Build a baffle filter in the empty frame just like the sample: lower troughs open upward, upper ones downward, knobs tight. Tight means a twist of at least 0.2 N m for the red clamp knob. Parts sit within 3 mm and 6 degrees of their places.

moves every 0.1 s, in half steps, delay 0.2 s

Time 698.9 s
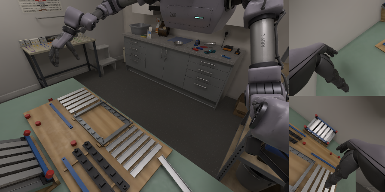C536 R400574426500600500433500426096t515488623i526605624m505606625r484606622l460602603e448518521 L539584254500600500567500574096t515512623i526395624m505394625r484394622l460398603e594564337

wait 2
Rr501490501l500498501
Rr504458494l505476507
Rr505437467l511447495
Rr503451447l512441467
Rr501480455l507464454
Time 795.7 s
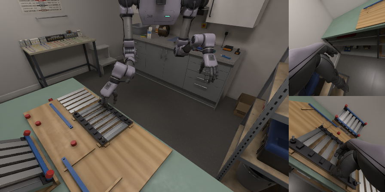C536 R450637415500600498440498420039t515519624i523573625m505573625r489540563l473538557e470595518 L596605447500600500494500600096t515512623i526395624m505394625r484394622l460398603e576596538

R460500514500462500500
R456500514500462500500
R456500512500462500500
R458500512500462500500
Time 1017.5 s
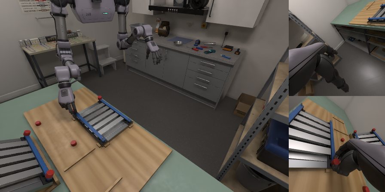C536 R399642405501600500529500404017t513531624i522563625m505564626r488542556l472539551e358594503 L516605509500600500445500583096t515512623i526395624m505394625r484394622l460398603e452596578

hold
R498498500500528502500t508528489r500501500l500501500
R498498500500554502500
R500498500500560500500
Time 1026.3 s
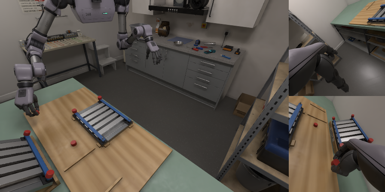C536 R355633391500600499529500404018t515528624i522561626m505562625r488543555l472540551e317575490 L516605509500600500445500583096t515512623i526395624m505394625r484394622l460398603e452596578

R506500504500462500500
R506498504502464500500
R506498504502464500500
R506500504500462500500
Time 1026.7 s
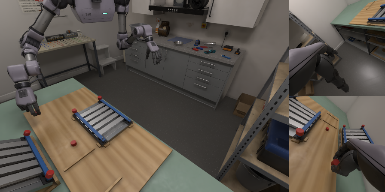C536 R356633392499600499558500418018t515528624i522561626m505562625r488543555l472540551e313570486 L516605509500600500445500583096t515512623i526395624m505394625r484394622l460398603e452596578

R506500504500462498500
R506500504500462498500
R506500504500462500500
R506500504500464500500
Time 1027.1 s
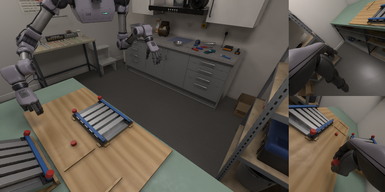C536 R358633393500600499576500435018t515528624i522561626m505562625r488543555l472540551e312568483 L516605509500600500445500583096t515512623i526395624m505394625r484394622l460398603e452596578

R504498502502478500500t501513497i499492498m500495498l500501500
Rt501510498i499493498m500496499
hold
Rt501511497
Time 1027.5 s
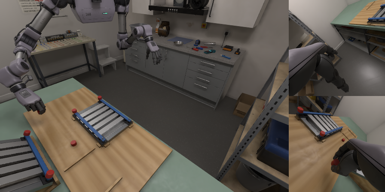C536 R359633394500600499589499455018t515528624i522561626m505562625r488543555l472540551e314567479 L516605509500600500445500583096t515512623i526395624m505394625r484394622l460398603e452596578

Rm500496498
B507502504
B518505512
B531509520
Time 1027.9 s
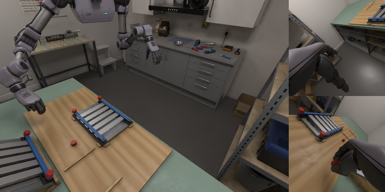C536 R359633394500600500589500455019t515528624i522561626m505562625r488543555l472540551e315567478 L516605509500600500445500583096t515512623i526395624m505394625r484394622l460398603e453596578

B542513527
R504500498 B551516532
B556518536
B558519537
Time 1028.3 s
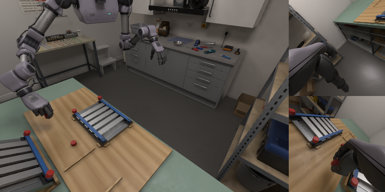C536 R377633384500600500592500460019t515528624i522561626m505562625r488543555l472540551e329567466 L528605508500600500440500580096t515512623i526395624m505394625r484394622l460398603e461596573

B558519537
B556518536
B549516532
B539512526
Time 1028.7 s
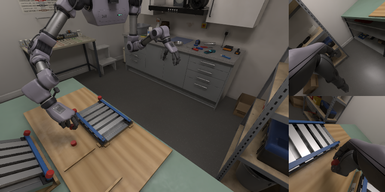C536 R424633364500600500596500472019t515528624i522561626m505562625r488543555l472540551e369567436 L557605505500600500431500572096t515512623i526395624m505394625r484394622l460398603e485596561

B529509519
B516505511
hold
hold
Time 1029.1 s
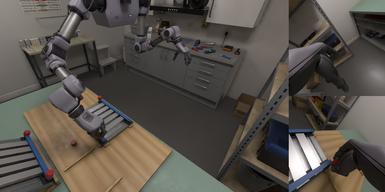C536 R450633355500600500598500479019t515528624i522561626m505562625r488543555l472540551e386567427 L573605506500600500426500567096t515512623i526395624m505394625r484394622l460398603e495596557

hold
hold
hold
hold
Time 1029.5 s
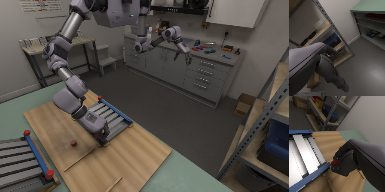C536 R451633355500600500598500479019t515528624i522561626m505562625r488543555l472540551e387567426 L574605506500600500426500567096t515512623i526395624m505394625r484394622l460398603e495596557

R500506500
R500512500
R502510500
R500506500
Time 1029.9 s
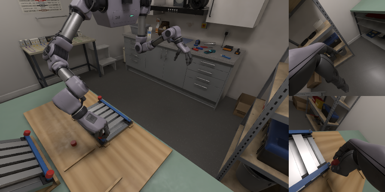C536 R451635355500600500598500479019t515528624i522561626m505562625r488543555l472540551e388568426 L574605506500600500426500567096t515512623i526395624m505394625r484394622l460398603e495596557

R500502500
hold
hold
R500506510
R500512518
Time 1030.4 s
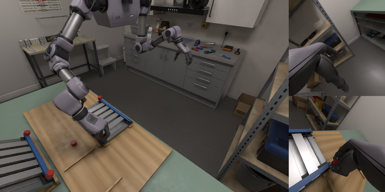C536 R452635355500600500598500479019t515528624i522561626m505562625r488543555l472540551e389568426 L574605506500600500426500567096t515512623i526395624m505394625r484394622l460398603e496596557

R500514516
R500512504
R498510498
R500506500
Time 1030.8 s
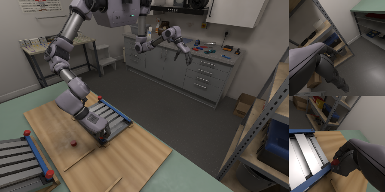C536 R452638358500600500598500479019t515528624i522561626m505562625r488543555l472540551e388569428 L574605506500600500426500567096t515512623i526395624m505394625r484394622l460398603e496596557

R500506500
R500506500
hold
hold
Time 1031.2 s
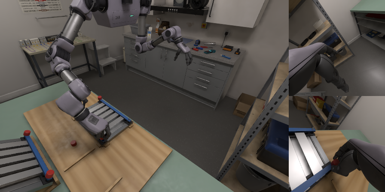C536 R452639358500600500598500479019t515528624i522561626m505562625r488543555l472540551e389570428 L574605506500600500426500567096t515512623i526395624m505394625r484394622l460398603e496596557

hold
R500504498500512500500
R498510498500528500500
R498510500500554500500
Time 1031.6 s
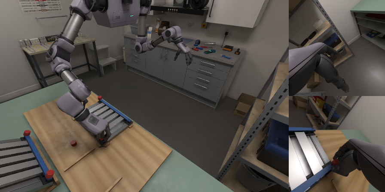C536 R452639357500600500598500478019t515528624i522561626m505563625r488543555l472540551e389571429 L574605506500600500426500567096t515512623i526395624m505394625r484394622l460398603e496596557

R498504500500578500500
R498502502500590500500t501512497i499492497
R500502502500596500500t501513497i499491497m500494498
R500502502498600502500t501514497i499490497m500493498
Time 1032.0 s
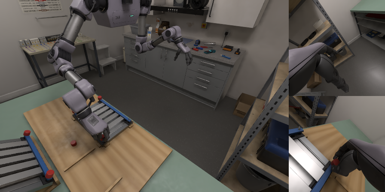C536 R452641357500600501578500437019t515529624i522561626m505563625r488543555l472540551e387576438 L574605506500600500426500567096t515512623i526395624m505394625r484394622l460398603e496596557

R500502500498608502500
R500502500500612500500t502513496m500492497
R498502500500614500500
R498504502500614502500
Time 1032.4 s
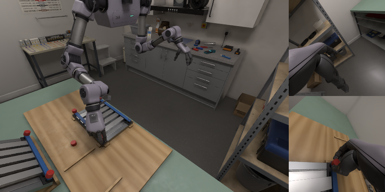C536 R452640357501600500513500401018t514529624i522562626m505564625r488543555l472540551e402587447 L574605506500600500426500567096t515512623i526395624m505394625r484394622l460398603e495596557

R500502502500612504500
R500502502502612502500
R500502502502612502500
R500502504502606502500
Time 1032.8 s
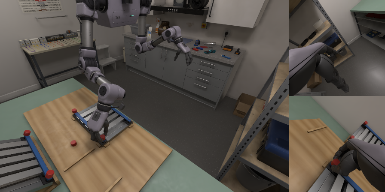C536 R452641356501600499434500424018t514529624i522562626m505563625r488543555l472540551e425589443 L574605506500600500426500567096t515512623i526395624m505394625r484394622l460398603e495596557

R502502504502598502500
R502502504502576502500
R502500504502540500500
R502500504502512500500
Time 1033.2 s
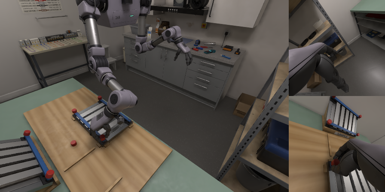C536 R451641356501600499402500482018t514529624i522561626m505563625r488543555l472540551e439582434 L574605506500600500426500567096t515512623i526395624m505394625r484394622l460398603e495596557

hold
hold
Rt501509498i500494498m500496499
R502502504502496500500t500501500i500499500m500499500
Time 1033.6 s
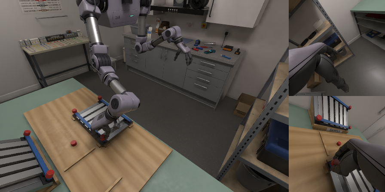C536 R451641356500600499400500500018t515529624i522561626m505563625r488543555l472540551e443579430 L574605506500600500426500567096t515512623i526395624m505394625r484394622l460398603e495596557

R502502504502490500500t500499500i500501500m500501500
R502502504502478500500
R502502504500442498500t500499500i500501500m500501500
R502502502500408498500t500499500
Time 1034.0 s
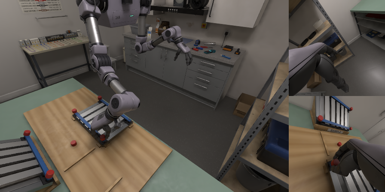C536 R452640356500600500400500494021t515527624i522563626m505564626r488543555l472540551e443579431 L574605506500600500426500567096t515512623i526395624m505394625r484394622l460398603e496596557

R500502504500392500500t500496500i500503500m500504500
R502500500500390500500t500495500i501507499m500506500r500498504l500498503
R500500502500386500500t500497500i501507498r500497506l500499504
R498500502498388500500i500503499m500502500r500497507l500499504
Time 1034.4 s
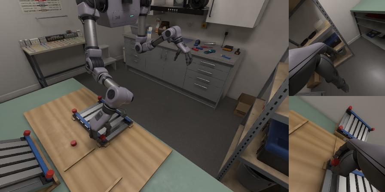C536 R452641357500600500426500433027t515525624i522567626m505567626r488543556l472540551e429588442 L574605506500600500426500567096t515512623i526395624m505394625r484394622l460398603e496596557

R498498500498388498500t500501500r500499506l500499505
R500498500500388498500
R498498500500386498500i500499500r500501502l500499503
R498498500500390498500
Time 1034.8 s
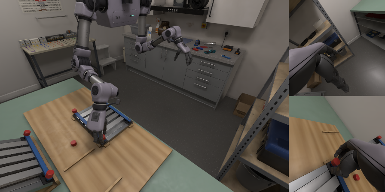C536 R452641357499600500511500401032t515524624i523571625m505570626r489540565l473538558e401587447 L574605506500600500426500567096t515512623i526395624m505394625r484394622l460398603e496596557

R498498498500396498500r500500501
R498498498502404498500
R498498498502406498500
R498496496502408498500
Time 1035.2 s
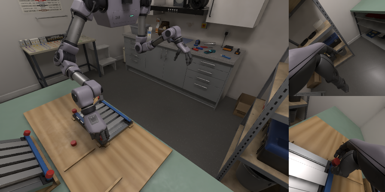C536 R452641358499600500578501437032t515524624i523570625m505570626r489540566l473538559e387576437 L574605506500600500426500567096t515512623i526395624m505394625r484394622l460398603e496596557

R498496496502406498500
R500496496502396498500
R500496496502392500500
R502496496502394500500
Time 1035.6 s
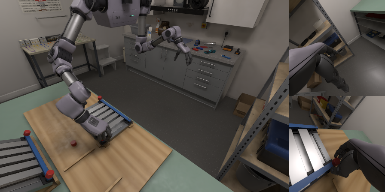C536 R451641357499600499600501504031t515524624i523570625m505570626r489540566l473538559e395570424 L574605506500600500426500567096t515512623i526395624m505394625r484394622l460398603e495596557

R502498498502400500500
R504496502504422500500
R504494504504444502500
R500496504502466502500
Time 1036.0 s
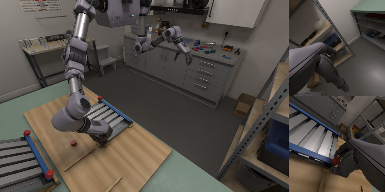C536 R451641356501600498577500563031t515524624i523570625m505570626r489540566l473538559e417567414 L574605506500600500425500567096t515512623i526395624m505394625r484394622l460398603e495596557

R502496502
hold
hold
R500500500500506500500t500501500m500498500
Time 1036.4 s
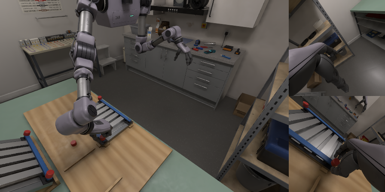C536 R451641357500600500563500578031t515524624i523570625m505570626r489540566l473538559e432558407 L574605506500600500426500567096t515512623i526395624m505394625r484394622l460398603e495596557

R500500500500516500500t500504500i500496500m500495500
R496502500500536502500t500505500m500494500
R498500500500556500500t500504500i500496500m500494500
R498500502500566498500t500504500i500496500m500494500
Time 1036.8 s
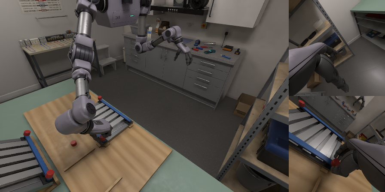C536 R451641357500600499570500572026t515526624i522568625m505567626r489540566l473538559e428561409 L574605506500600500426500567096t515512623i526395624m505394625r484394622l460398603e496596557

R498500500500580498500t500504500i500496500m500499499
R500500500500598498500t501501500i500501500m500497499
R500500502498606498500t501506498i500498499m500495498r500500499
R500500502498602498500t501511497i500495498m500491497r500500497l500500497
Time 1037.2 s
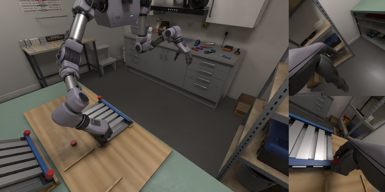C536 R451641357498600500599502516021t515529625i522565626m505565626r489540566l473538559e400570422 L574605506500600500426500567096t515512623i526395624m505394625r484394622l460398603e496596557

R500500500498596496500t501513496i499493498m500490496
R500500500498592496500r500500497
R502500500498594498500m500490496r500500497l500500498
R502498500498596500500r500500497l500500498
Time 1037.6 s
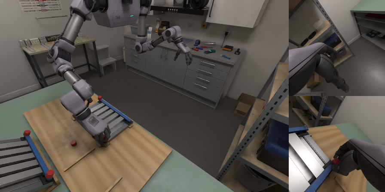C536 R451641357499600501584501446019t515531624i522565625m505565626r489540563l473538556e387574435 L574605506500600500426500567096t515512623i526395624m505394625r484394622l460398603e496596557

R502500500498598500500r500500497l500500498
R502500498498606500500r500501497l500501498
R502500498498612502500
R502500498498612502500
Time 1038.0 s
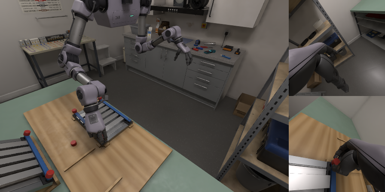C536 R452641357501600501525501403019t515531624i522564625m505565626r489540559l473538554e396584446 L574605506500600500426500567096t515512623i526395624m505394625r484394622l460398603e495596557

R500500498498614502500r500501498l500501498
R500498498500610502500
R500498498500612502500
R500500498500612504500r500501499l500501499
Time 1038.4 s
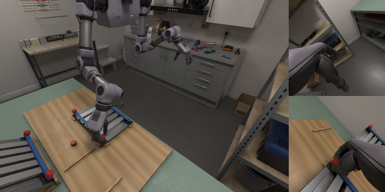C536 R452641357502600500453501412019t515531624i522564625m505564626r488541557l472539552e413589448 L574605506500600500425500567096t515512623i526395624m505394625r484394622l460398603e495596557

R500500500502612504500
R500498500502594502500
R500498500502572502500
R500498502502542502500m500492497
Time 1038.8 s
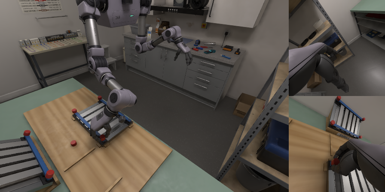C536 R452641357501600499402501481019t515530624i522564625m505564626r488543555l472540551e439582434 L574605506500600500426500567096t515512623i526395624m505394625r484394622l460398603e495596557

R500498502500516502500t501509498i500497500m500494498
Rt501510497i500496499m500493497
Rt501512497i500495499
R500498500502500500500
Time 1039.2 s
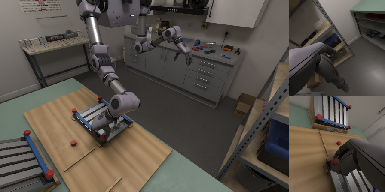C536 R452641357500600499400500500019t515530624i522565625m505564626r488543555l472540551e443579430 L574605506500600500426500567096t515512623i526395624m505394625r484394622l460398603e495596557

Rt500505499i500498500m500497499
R500500500500496500500t500499500i500501500m500501500
R500500500500490500500
R502500502500484500500t500499500i500501500m500501500
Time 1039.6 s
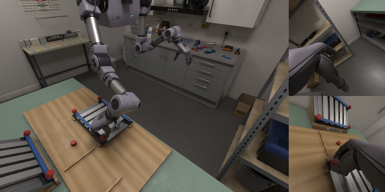C536 R452641357500600500400500499020t515529624i522565625m505564626r488543555l472540551e443579430 L574605506500600500426500567096t515512623i526395624m505394625r484394622l460398603e496596557

R502500500500454500500t500499500i500501500m500501500
R500502500500416500500t500498500i500502500m500502500
R500502502500396500500t500496500i500504500m500505500r500499502l500499501
R500500502500390500500m500505499r500499505l500499504
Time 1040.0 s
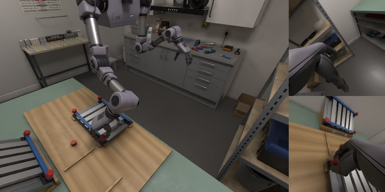C536 R452641357500600500404500473023t516528624i522567625m505566626r488543555l472540551e440582434 L574605506500600500426500567096t515512623i526395624m505394625r484394622l460398603e496596557

R500500502498390500500t500497500i500502500m500503499r500499505l500499505
R498500502498388498500r500499506l500499505
R498500502500390498500m500499500r500499505l500499504
R498498500500388498500r500499504l500499503
